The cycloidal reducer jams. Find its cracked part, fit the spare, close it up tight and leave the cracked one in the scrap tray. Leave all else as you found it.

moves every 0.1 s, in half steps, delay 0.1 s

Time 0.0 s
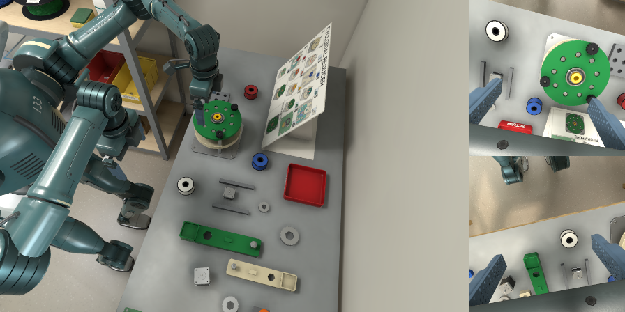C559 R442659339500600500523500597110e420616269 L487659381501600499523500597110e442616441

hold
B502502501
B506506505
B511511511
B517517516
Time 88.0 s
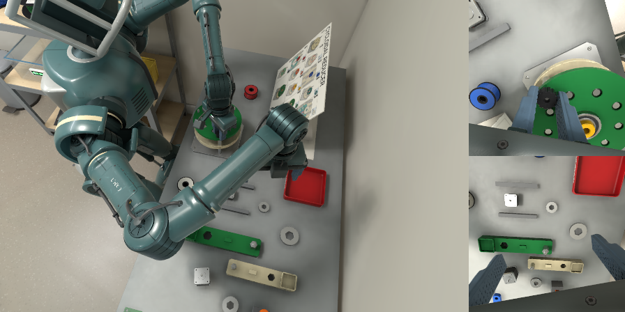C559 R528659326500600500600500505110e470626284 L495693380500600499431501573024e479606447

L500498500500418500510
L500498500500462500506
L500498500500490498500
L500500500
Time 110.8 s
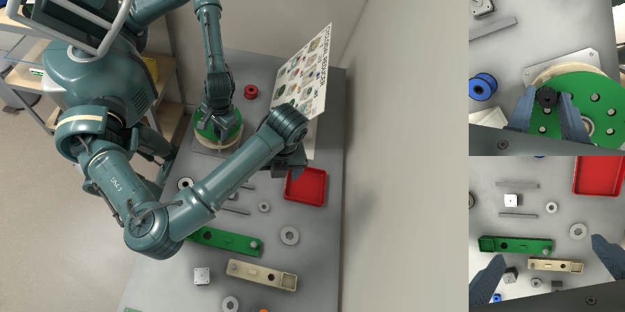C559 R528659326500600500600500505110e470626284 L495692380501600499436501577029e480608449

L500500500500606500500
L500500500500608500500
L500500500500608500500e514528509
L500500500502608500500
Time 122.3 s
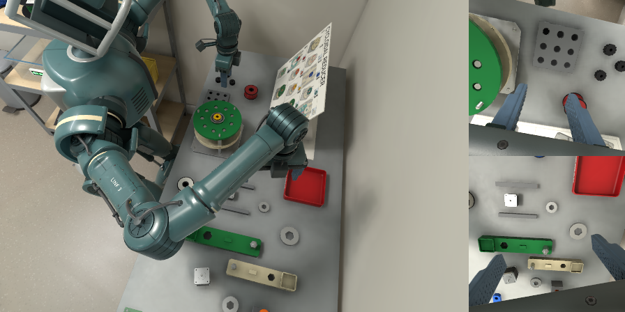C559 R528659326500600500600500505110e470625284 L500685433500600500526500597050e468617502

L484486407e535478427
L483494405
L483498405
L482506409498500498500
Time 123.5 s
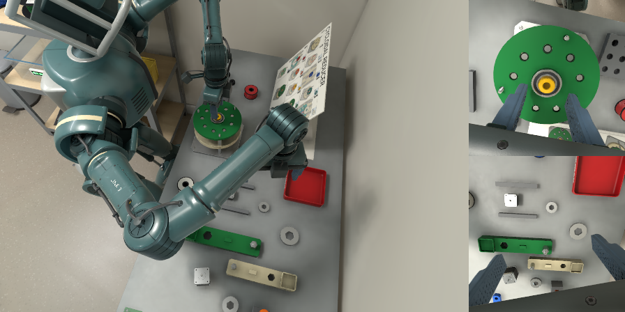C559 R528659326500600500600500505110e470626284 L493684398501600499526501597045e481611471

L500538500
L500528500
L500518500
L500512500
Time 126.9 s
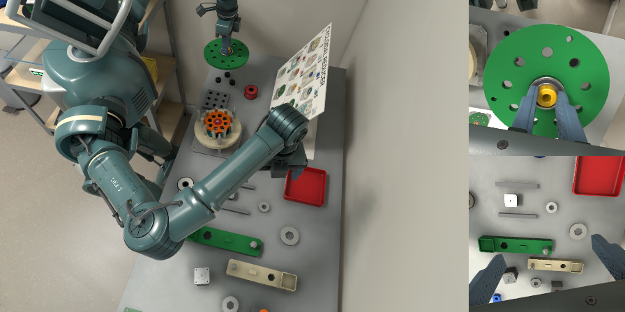C559 R528659326500600500600500505110e470626284 L501673463500600499526501597023e450622519

L512502602e458530528
L511502596e463524521
L509500559
hold
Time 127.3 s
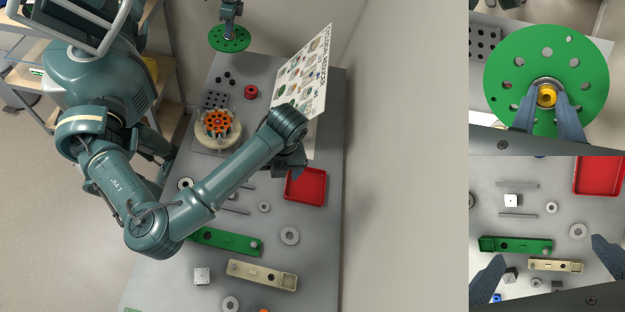C559 R528659326500600500600500505110e470626284 L503674485500600499526501597023e440628526

L500496498
hold
L500498500
hold
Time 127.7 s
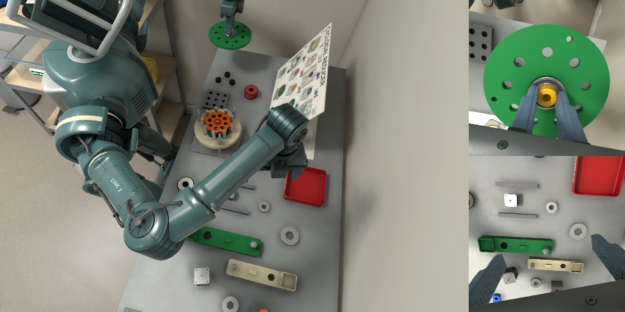C559 R528659326500600500600500505110e470626284 L504674488501600499526500597023e439629526

R490508520500510500495
R472522560500524500500
R460532588500532498500
R456534595500536498500
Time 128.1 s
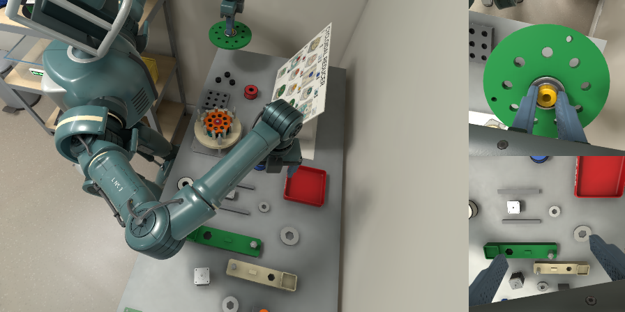C559 R525661332500600500600500496105e471626284 L504674488501600499526501597023e439629526

R456534595500536500500
R456534595502536500500e528484534
R454534595502536500500
R455534593500536500500
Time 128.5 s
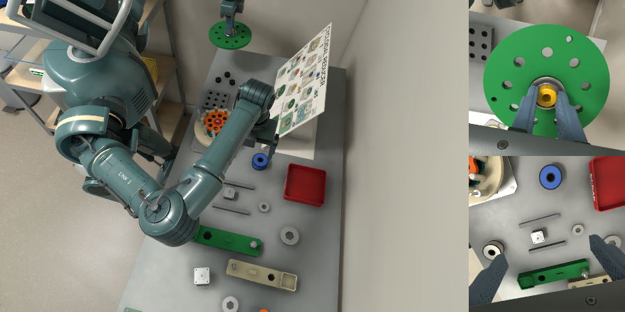C559 R516669353500600500595500469105e477624290 L504674488501600499525501597023e439629526

R457536593500536500500
R457536593502536500500
R457534593502536500500
R457532593502536500500e535486579
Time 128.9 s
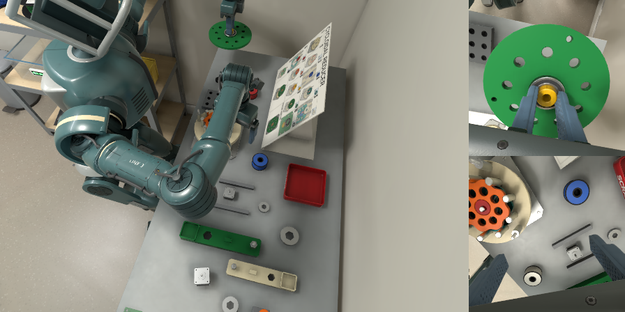C559 R506677374500600499583499445105e485621303 L504674488501600499525501597023e439628526

R457534593502536500500e530482586
R456534595500538500500e528488591
R467526573500528500500e520496573
R483512533502512500500
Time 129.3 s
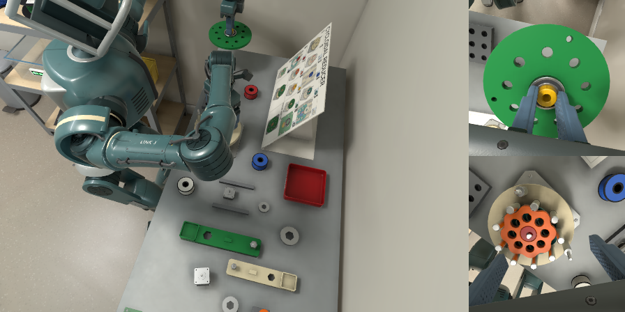C559 R496684395500600499565500424105e492618322 L504674488501600499525501597023e439628526

hold
hold
R500500498500500500500
R502514500
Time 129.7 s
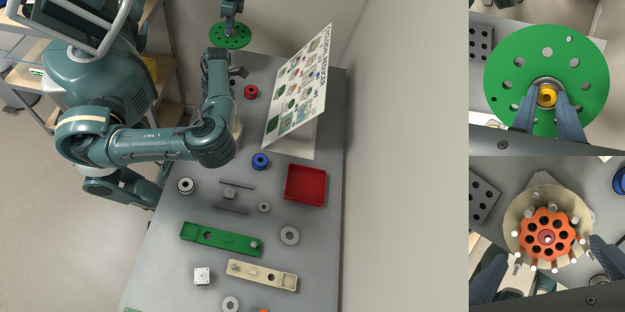C559 R494686399500600500560500420105e493618326 L504674488501600499526501597023e439628526

R504538503
R503552505
R502552502
R500544500
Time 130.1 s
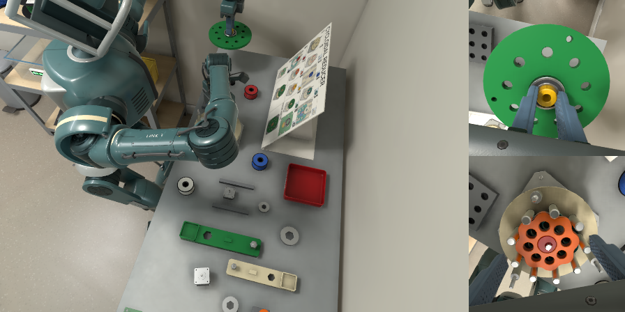C559 R495693400499600500560500420105e495622327 L504674488501600499525501597023e439628526

R500534500
R500522500
R500510500
hold
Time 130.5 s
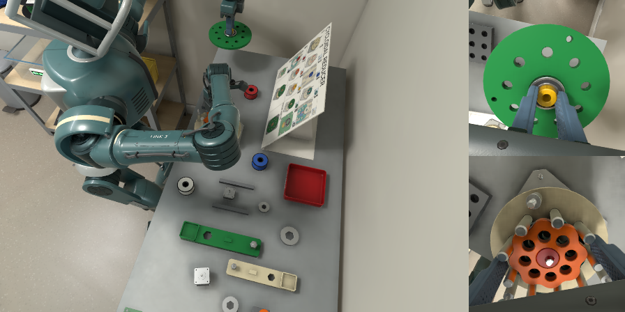C559 R495701400500600500560500420105e497626328 L504674488501600499525501597023e439628526

hold
R500500498500502498487
hold
R500500500500500500500
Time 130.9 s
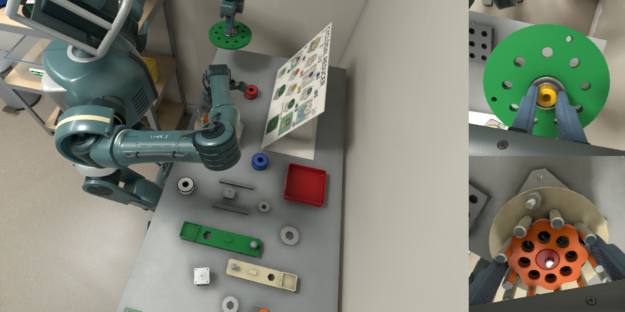C559 R495701400500600500560500420105e496626328 L504674488501600499525501597023e439628526

hold
hold
hold
hold
hold
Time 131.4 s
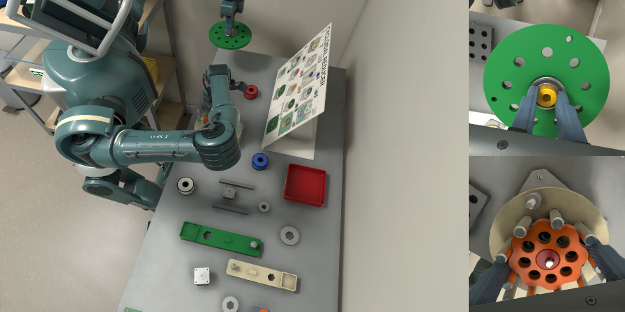C559 R495701400500600500560500420096e497626328 L504674488501600499525501597023e439628526

hold
R500500500500500500495
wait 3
R500480500
R500458500
R498444498
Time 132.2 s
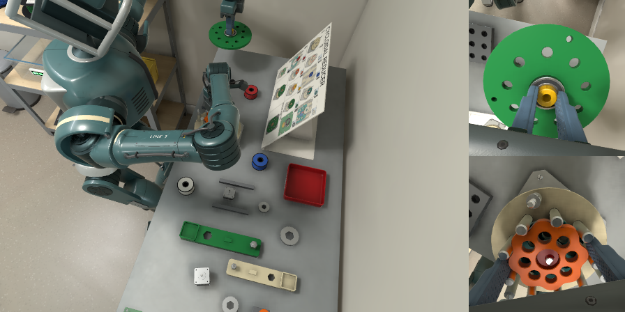C559 R495698400500600500560500420096e496625328 L504674488501600499526501597023e439628526

R495438493
R483454464
R469474431
R459488408e465490411
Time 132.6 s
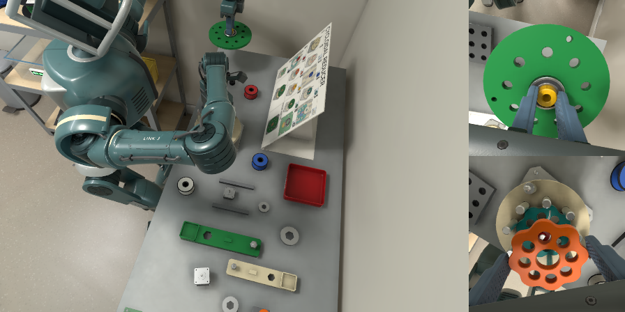C559 R492687395500600500560500420096e493620323 L504674488501600499525501597023e439628526

R455496401e456496403
R457502400e449508400
R464506397e441520398
R475508393e429530398
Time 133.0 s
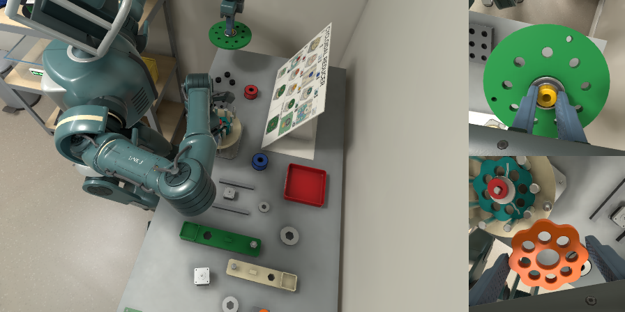C559 R483687373501600501560500420096e484619302 L504674488501600499525501597023e439629526

R483512392
R490514390
R494516391
R494516391
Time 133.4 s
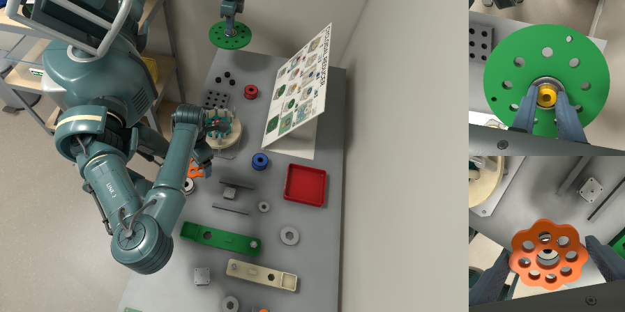C559 R480689349500600501560500420096e465629279 L504674488501600499526501597023e439628526

R492516390
R485516391
R479518392
R470516394e369576492
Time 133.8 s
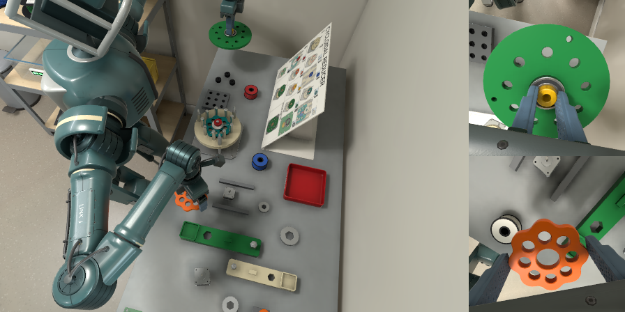C559 R477693325500600501560501420096e437645265 L504674488501600499526501597023e439628526

R464516397
R464518397e380550519
R464518395e385516524
R466516393e399488527
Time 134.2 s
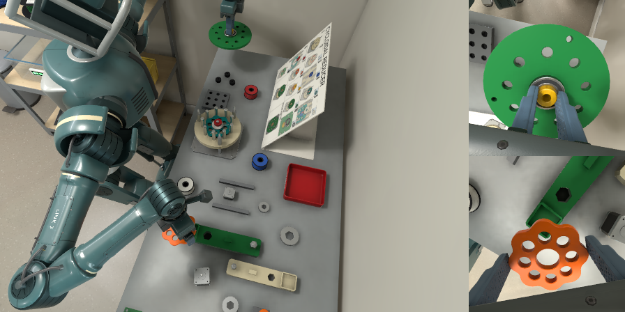C559 R469697303500600501560500420096e409659266 L504674488501600499525501597023e439628526

R468516394e413472527
R472520394
R475526401
R480548429
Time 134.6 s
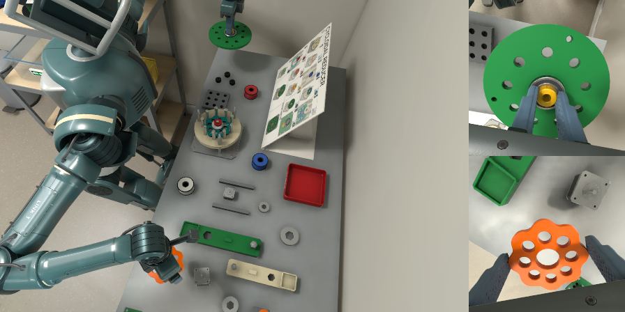C559 R462701280500600500560500420096e390656272 L504674488501600499525501597023e439628526

R487570454e480502510
R494578478e493508505
R499572494e500506500
R500552498e502502498
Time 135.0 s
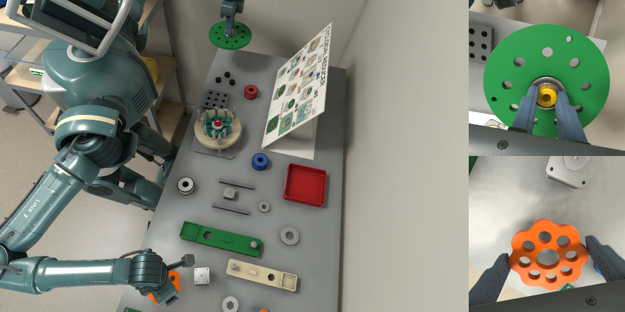C559 R460716272500600500560500420096e385657274 L504674488501600499525501597023e439628526

R500532500e504502499
R500514500
R500504500
hold
